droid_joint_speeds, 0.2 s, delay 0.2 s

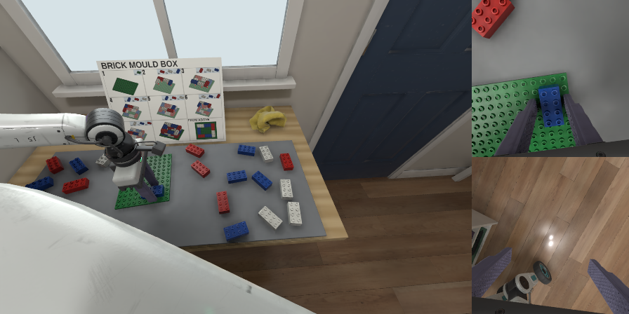R joints 89 108 -92 120 -91 87 -123, 271 -500 121, 0 0 -100, -71 -71 0, 128. L joints 76 89 -99 129 -105 72 -15, 297 371 31, 0 0 -100, -85 -53 0, 45. Torso joints 351. Base. Head 22 51. Camera 141 29 535, 58 24 -78, 38 -93 0

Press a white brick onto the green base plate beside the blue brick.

[0.00, 0.00, 0.00, 0.00, 0.00, 0.00, 0.00, 0.00, 0.21, 0.20, 0.30, 0.07, 0.36, 0.37, -0.02, 0.64, 0.000, 0.000, 0.000, 0.00, 0.00, 0.00]
